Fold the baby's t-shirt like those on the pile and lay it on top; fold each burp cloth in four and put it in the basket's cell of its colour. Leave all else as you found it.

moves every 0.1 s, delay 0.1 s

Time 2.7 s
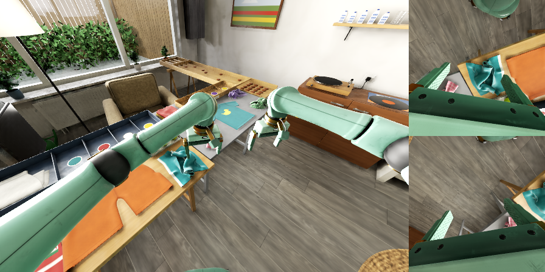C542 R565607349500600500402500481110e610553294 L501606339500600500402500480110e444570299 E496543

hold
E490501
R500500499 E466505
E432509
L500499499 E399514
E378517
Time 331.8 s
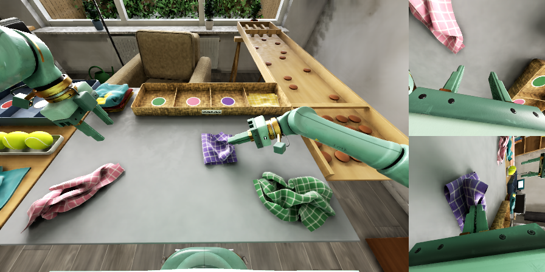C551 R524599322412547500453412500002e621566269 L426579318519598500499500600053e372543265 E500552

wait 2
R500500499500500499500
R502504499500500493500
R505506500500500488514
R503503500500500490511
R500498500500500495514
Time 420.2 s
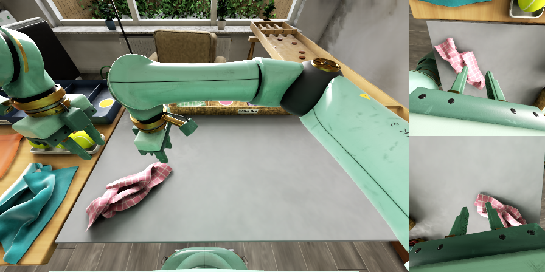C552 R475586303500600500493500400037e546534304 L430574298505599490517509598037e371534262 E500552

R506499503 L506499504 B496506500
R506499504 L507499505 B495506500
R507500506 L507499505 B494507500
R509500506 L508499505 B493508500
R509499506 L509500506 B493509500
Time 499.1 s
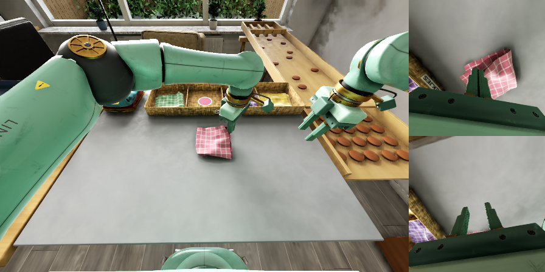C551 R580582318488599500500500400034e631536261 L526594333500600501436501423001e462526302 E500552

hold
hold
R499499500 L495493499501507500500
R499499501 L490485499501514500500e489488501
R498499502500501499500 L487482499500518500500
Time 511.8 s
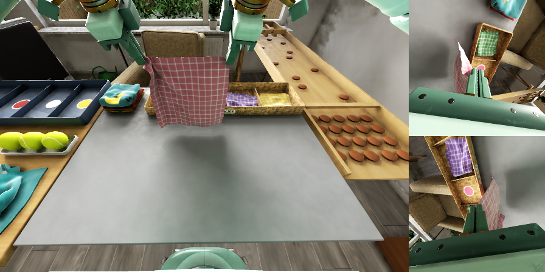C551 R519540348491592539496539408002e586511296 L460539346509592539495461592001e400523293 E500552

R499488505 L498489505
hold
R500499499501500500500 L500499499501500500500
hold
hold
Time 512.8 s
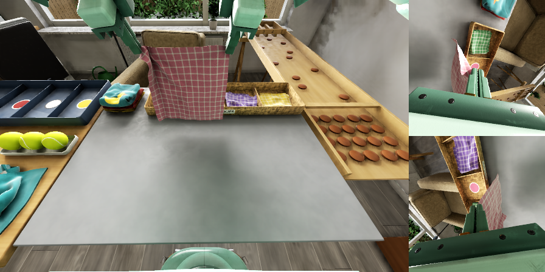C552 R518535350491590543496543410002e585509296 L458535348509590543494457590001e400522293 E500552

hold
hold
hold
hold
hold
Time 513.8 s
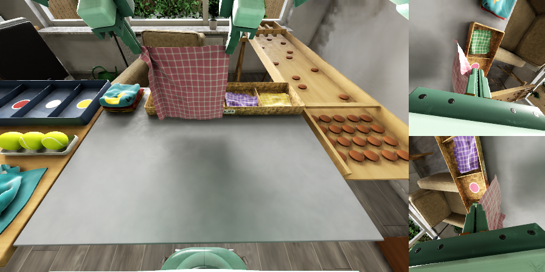C552 R518535350491590543496543410002e585509296 L458535348509590543494457590001e400522293 E500552

hold
hold
hold
hold
hold
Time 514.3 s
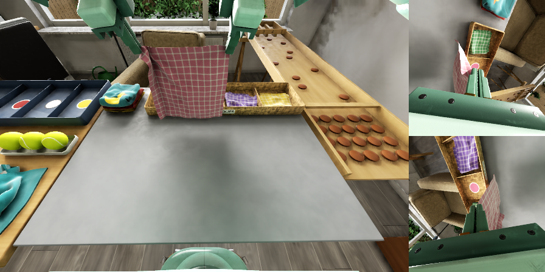C552 R518535350491590543496543410002e585509296 L458535348509590543494457590001e400522293 E500552

hold
hold
hold
hold
hold
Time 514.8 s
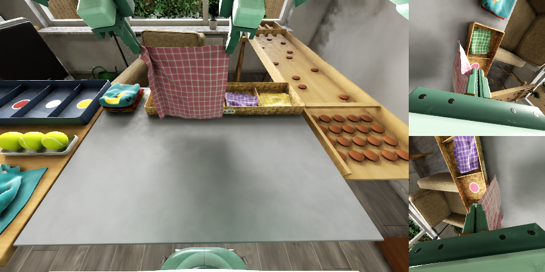C552 R518535350491590543496543410002e585509296 L458535348509590543494457590001e400522293 E500552

hold
hold
hold
hold
hold
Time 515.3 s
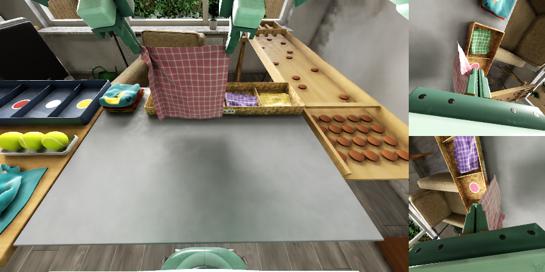C552 R518535350491590543496543410002e585509296 L458535348509590543494457590001e400522293 E500552

hold
R500502501 L500502501501505503500
R500505502501500500500 L500505503502510505500
R500507502502501500500 L501507503503512506500
R500507502502501500500 L500507502503512506500
R500508501502500500500 L500508500503512507500
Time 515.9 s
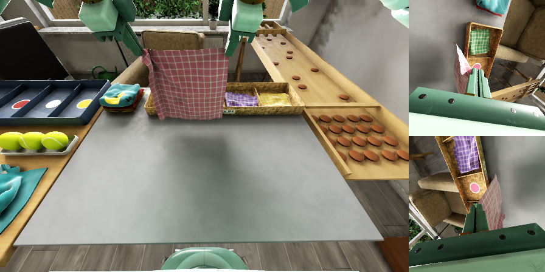C552 R518537351491589545496544410002e585510296 L458537349509589544507455589001e401524293 E500552

R500509500502500500500 L500509500503512507500
R500510500502500500500 L500510500503512506500
R500511500 L500511500503511505500
R500512497 L500512497501507504500
R500513493499500500500 L501513493
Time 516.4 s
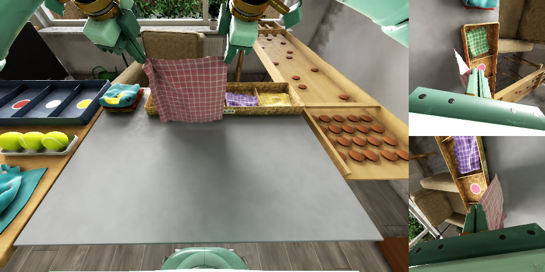C551 R518542352491588547496547412002e586514297 L458542350509588547530452583001e400530294 E500552

R500515489498500500500 L501515488498500500500e496510498
R500516485498500500500 L500516485497500500500
R500517483498500500500 L499517484
R501517482497499500500 L500517482498501500500
R501516481496499500500 L500516481496501500500
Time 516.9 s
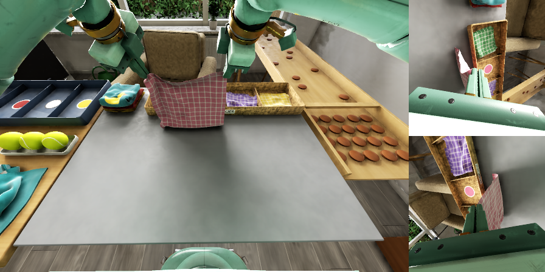C552 R518550346491589545496545411002e589517297 L458550344509589545533455583001e397535292 E500552

R500516479495499500500 L500516479494500500500
R500515477494500499500 L500515478494500500500
R500515476494500499500 L501515475494501500500
R500515474494499500500 L500514474494501500500
R501515473494499500500 L500514474494500500500
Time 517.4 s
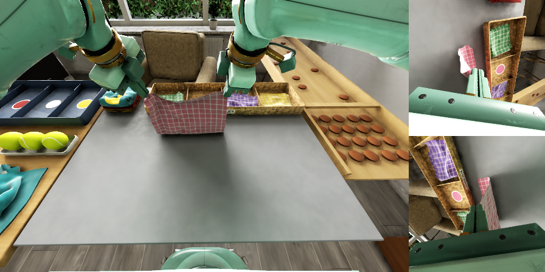C552 R518559335491592537497537407002e592518296 L458559333509593537534462586001e393537289 E500552

R501514473494499500500 L500514473494501500500
R500514473494500500500 L500514472494501500500
R500514473494500500500 L501514473494501500500
R500514474494499500500 L500514475494500500500
R500514475494499500500 L500514476494501500500
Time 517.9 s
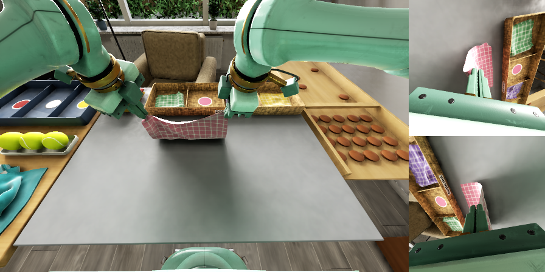C551 R518567322491596528497528404002e595520295 L458566320509596528535471589001e388537286 E500552

R500515476493499500500 L500515476493501500500e496508496
R501515477493499500500 L500515477493501500500
R501515478493499500500 L500514478493501500500
R500514478493500499500 L500514478493501500500
R500513479493500499500 L500514478492500500500
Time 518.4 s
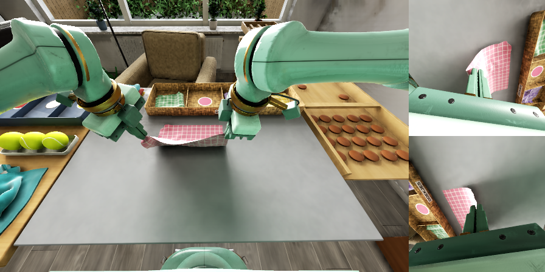C551 R518575310490598516499516401002e596523295 L458574308510598516536481591001e386541283 E500552

R500514478493499500500 L500514478492500500500
R501514479493499500500 L501513478493501500500
R500513479493499500500 L501513478493501500500
R499512478493499500500 L500513479493501500500
R500512478492499500500 L500512479493501500500
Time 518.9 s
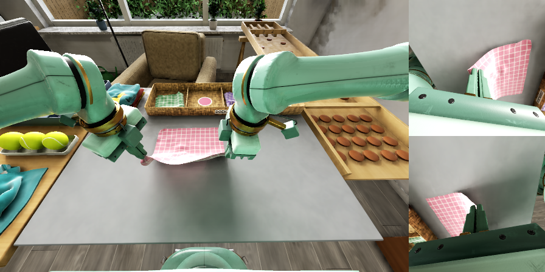C551 R518582299491599504500504400002e596526296 L458581297510599504537493593001e384543282 E500552

R501512479493499500500 L500511479493501500500
R501511480493500500500 L500511479493500500500
R501511480493500500500 L500511480493500500500
R500510480493499500500 L501510480493501500500
R500509482493499500500 L501510481493501500500
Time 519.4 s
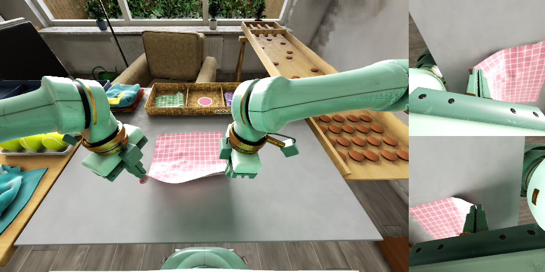C551 R518589288491599491501491400002e596530297 L458588286510599491538504593001e383546280 E500552

R500505488 L500506488
L500502495
hold
hold
hold
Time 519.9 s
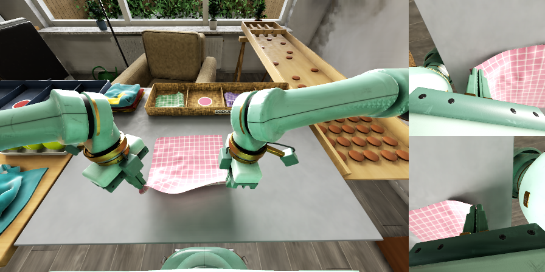C551 R518591283491598485502485401002e595533297 L458591281510598485538510592001e383548280 E500552

R500490508 L499490507499497500500
R501482517 L498482515499494501500
R501481522 L498481520499492501500
R501487523 L498487521499492501500
R501493524499500500500 L498493523498492501500
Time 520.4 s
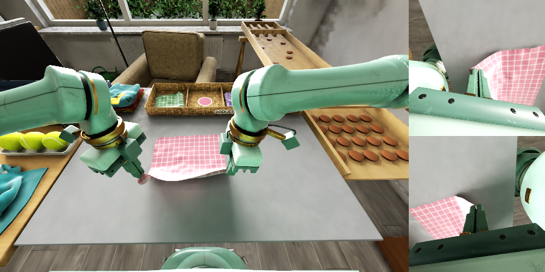C551 R519585290491598485502485401002e596529297 L458584288510598484530512595001e383544281 E500552

R501498525498500500500 L498498524498492502500e505501506
R500500526498500500500 L498500525498492502500
R500501527498500500500 L498500525497493501500
R500501527498500500500 L497500525497493501500
R500502527498500500500 L497502525497493502500
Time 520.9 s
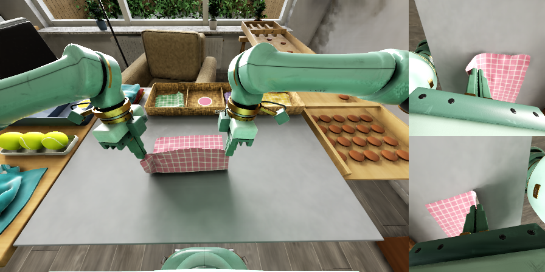C551 R519584304490598481502481402002e595530297 L457583301510598481517517597001e386543283 E500552

R500505528497500500500 L498505524497494502500
R500508528496499500500 L499508523496495501500
R500512527495499500500 L499512522495495501500
R501515527495500500500 L499515521494495501500
R500517525496500500500 L499517521494496501500
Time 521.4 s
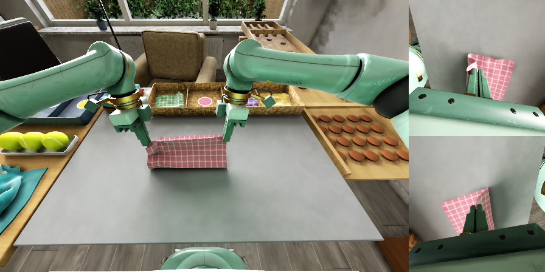C551 R519589318491596473503473404002e589533300 L456588313510596473506526596001e391544288 E500552

R499518523496499500500 L499518520495496501500
R500517520496499500500 L499518518496497501500
R500516518496500500500 L500517516496498501500
R500516517496500500500 L500516515496499501500
R500517515496500500500 L500516515496499501500
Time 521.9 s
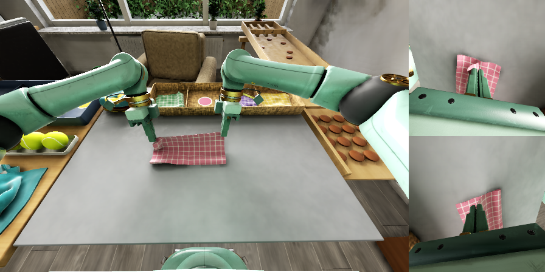C551 R519598330491593464504465407002e581540302 L456597323510593464501536593001e398548292 E500552

R500517513497500500500 L500516514496499501500
R501515511497500499500 L500515512496498501500
R501509506 L500510507
hold
R500500500500500500500
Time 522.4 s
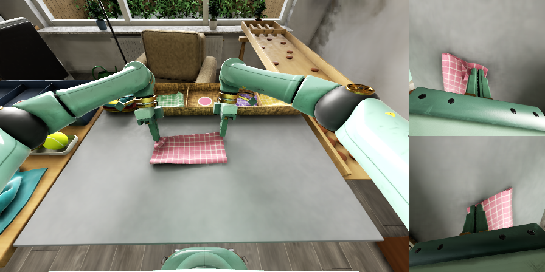C552 R519605335491591459504459409002e572546304 L456604329510590458498542591001e406552296 E500552

hold
hold
R500499499501500500500 L500499500501504499500
L500498500502507497500
L501499500503511496500
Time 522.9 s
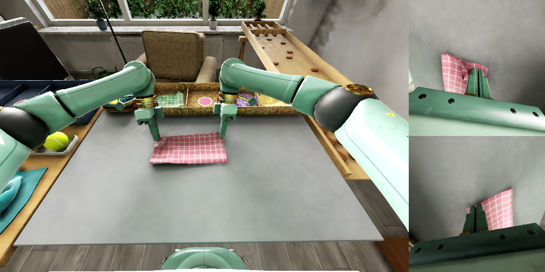C552 R519605335491591459504459409002e572546304 L456604329509591459502541591001e406552296 E500552

L501499500503513495500
L502499500504514495500
L501499501504515495500
L501499501504515494500
L501499501503515494500
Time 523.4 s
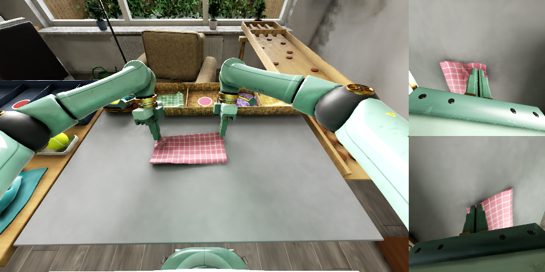C551 R519605336491591459504459409002e572546304 L456604330508593463528533590001e406554295 E500552

L501499500504515494500
L502499501504515495500e501509498
L501498501504514495500
L502499501503514494500
L501499501504515494500
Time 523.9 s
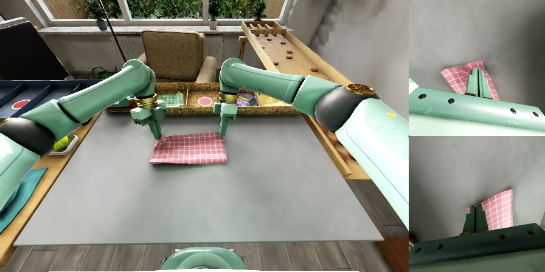C552 R519605335491591459504459409002e572546304 L457603331508594467553524581001e406557294 E500552

L501499500504515495500
L501499500503511496500
L501499500502508497500
hold
hold
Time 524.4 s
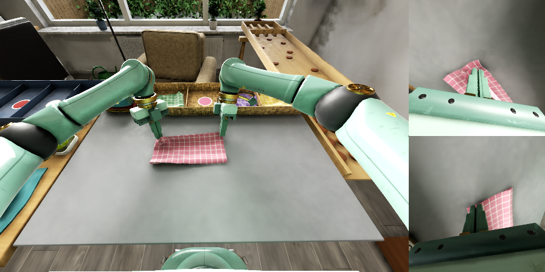C552 R519605335491591459504459409002e572546304 L457603331509595470571515569001e406560293 E500552

hold
R500498499500500500509 L501499502500500500514
R500497499500500500518 L501498504500500500515
R501496498 L501498505
R501496499 L500498505
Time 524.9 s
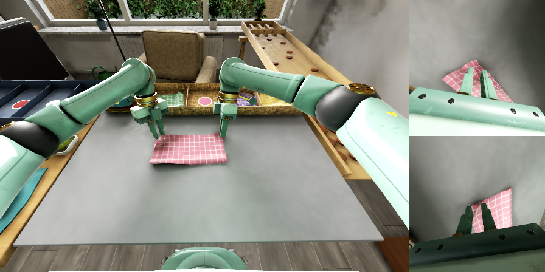C552 R519604335491591459504459409020e572545304 L458603333509595470571515569016e406560294 E500552

R500495506 L496497509
R500492514 L490495514
R500486519 L487488517
R500482519 L488482516
R499486512 L493486510
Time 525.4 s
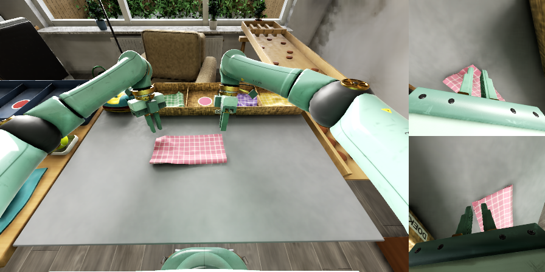C552 R520600341491591459504459409020e568543304 L454599339509595470571515569016e409557296 E500552

L498494503
R500500500 L500499500
hold
R501498499501501500505 L501499499501501500505
R505493497502505498500 L505494499502503499500
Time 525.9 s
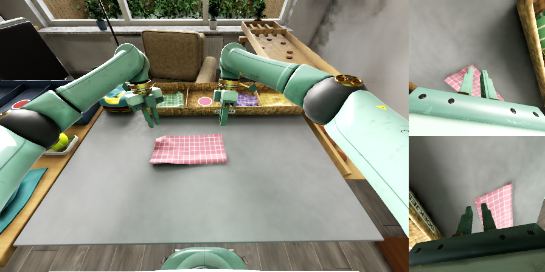C552 R519598343491591459504459409020e564542305 L453597341509595470571515569016e409554297 E500552

R509488494504509496503 L511488499503506499500
R512485492506512496500 L514484499504508499500
R512485491506513496500 L515485499504508499500
R511487491505513495500 L515486500504508498500
R509489490505513495503 L515488499504508498505
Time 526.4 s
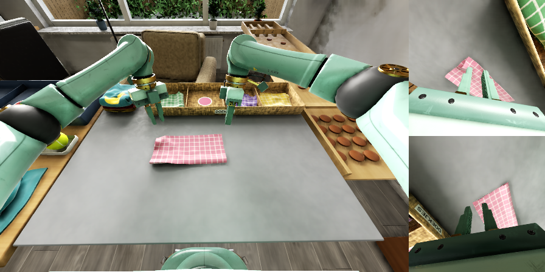C551 R524592340491595469485468407023e577537303 L458591341508596475579510561021e411552298 E500552

R507492490505513496500 L515491499504508498500
R505494489505513496500 L516494499504508499500
R502497488505513497500 L517497499503507499500
R500498487504514498500 L517498499502507499500
R499499484504515498500 L516499498501507500500
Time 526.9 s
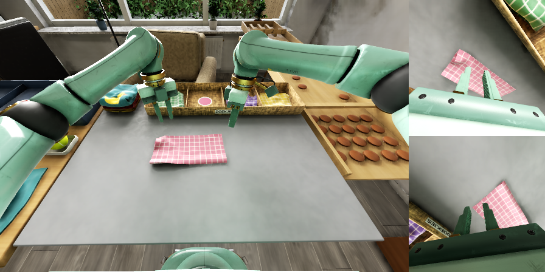C552 R527589335492598481461479411026e587531300 L467588341507598480587504550026e415551300 E500552

R499499483504515498503 L517499498501507500506
R499499481504515499500 L517499499502507500500
R498500480503515499500 L518499499502506500500
R498500479503515499500 L518500498501506499500
R498500479504515499500 L518500499501507499500
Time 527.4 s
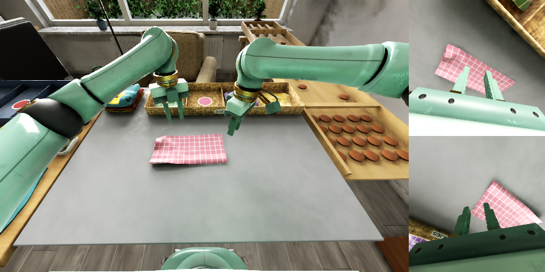C551 R526589325490599490437486424029e594527297 L476588340505598481592503539032e422552302 E500552

R498500479504515499500 L519499499501507500500
R498500480503515498506 L519498499501507500500
R498499481503515498500 L519499499501506500500
R498500481504515498500 L519500499502506500500e514496502
R498499482504515499500 L520500498502507500500e514495502
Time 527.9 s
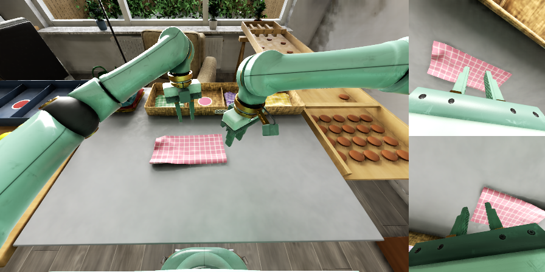C552 R525589315492600500418493443035e597522295 L486588340503598482596502527032e431551304 E500552

R498499484504515499500 L519499498501507499504
R498499488504515499500 L519499498501507499500
R498500490504515498500 L519499499502507500500
R498500492503515498500 L519499498502506500500
R497500495503515499500 L519500497501506500500
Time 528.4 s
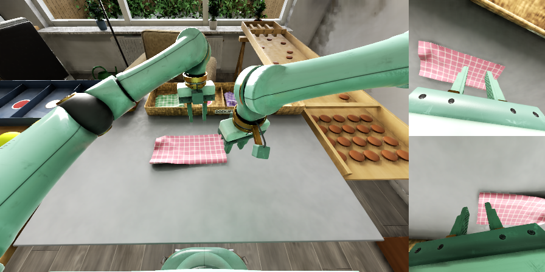C552 R524589308496600509405499467035e596516294 L496588340501599484599501515036e439550304 E500552

R496501498502511500500 L519501497501505500500
R496502500501508501500 L519503496501503501503
R496504500500506501500 L520505495502502501500
R495506500499505501500 L519507495502501501496
R494508501499505502500 L520509493502501501500
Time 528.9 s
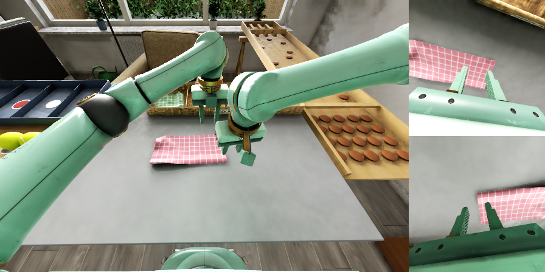C551 R522591307497599511401499484035e592514295 L506590338499599486600502508039e449550304 E500552

R494510503499506502500 L520511492501502501500
R494511504500506502500 L519512492501502501500
R494510505500505502500 L517510493502501501500
R496506503500503501500 L511506495
hold
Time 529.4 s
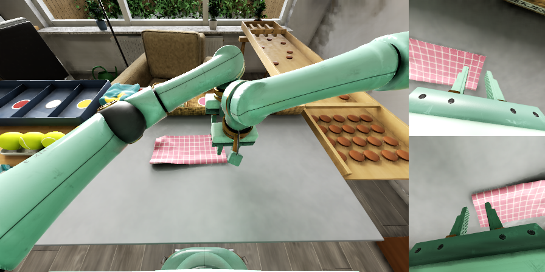C552 R519596309495599511400496494035e589517297 L516595334496599488600504506035e457553302 E500552

hold
L500499500
hold
hold
R499503500500500500505 L499504500500501500504
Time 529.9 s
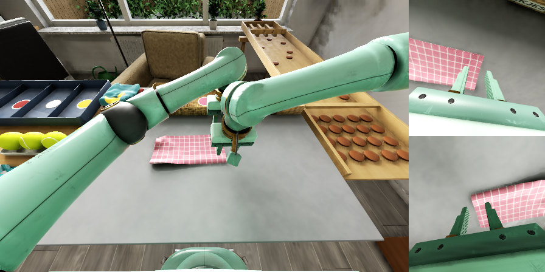C552 R519596309495599511400496494035e589518297 L516595334496599489600504506035e458553302 E500552

R499508500 L499509500
R500515499500500500497 L499514500
R500518499 L499517501
R500519499 L499520500
R500519500 L499519500
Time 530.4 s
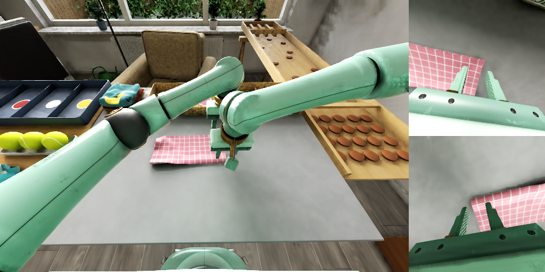C551 R519603309495599510400496494037e588521299 L516602335496599488600504505039e459557301 E500552

R500515499 L499515500500500500503
R500510499500500500496 L500510500500500500494
R499505499 L499505500
R499502499500500500496 L498501499500500501488
R498502499
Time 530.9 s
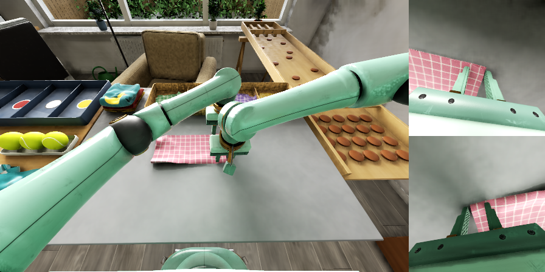C551 R519608310496599511400496494029e587526300 L515608335496599488600505505028e459561300 E500552

R497502500500500501495 L498501500500500500493
hold
R498502500500500501492 L498501500500500500497
L498501500
R498502499500500501495 L498501500500500501494
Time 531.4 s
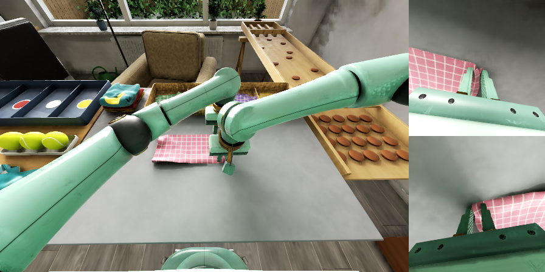C551 R518608310495599510400495494018e587526300 L515608335496599488600505505018e459561300 E500552

R498502499 L497501500
R498502499500500500495 L498502499500500500496
R498502499 L498502499
R498502499500500500496 L498502500500500500497
R498502499 L498502500
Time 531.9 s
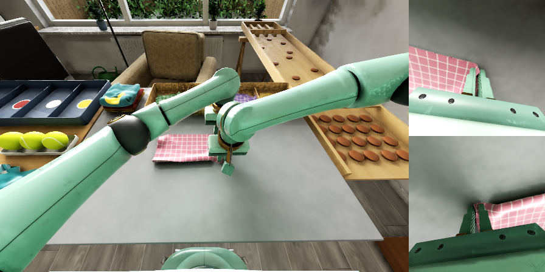C551 R517608310494599511400495494009e587526300 L514608335495599489600505505002e458561300 E500552

R498502499 L498502500
R498502499 L497502499500499501500
R498502499500500501500
L498502500
hold
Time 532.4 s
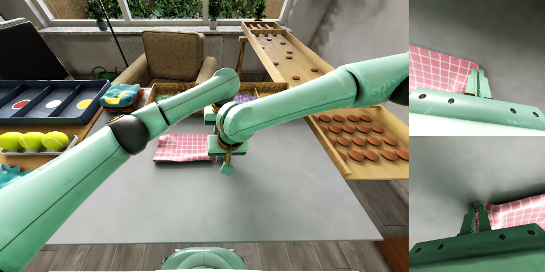C551 R517608309493599511400494494009e586526300 L513608335495599489600506506002e457561300 E500552

R499501499 L499501500
R499500500 L499500500
R499499500 L499499500
L499498500
R500499499
R500499499
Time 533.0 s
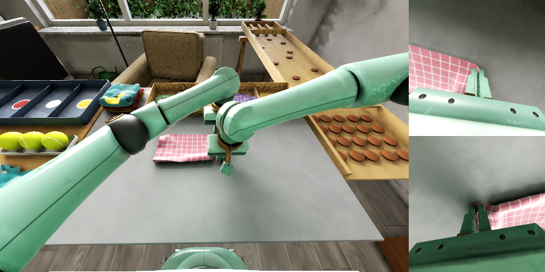C551 R516608309493599511400494494008e586526300 L513607335494599489600506506002e457561300 E500552

hold
hold
hold
hold
R498492500500499498500 L498491499500499498500
R496484500500498496500 L495482499500498497500
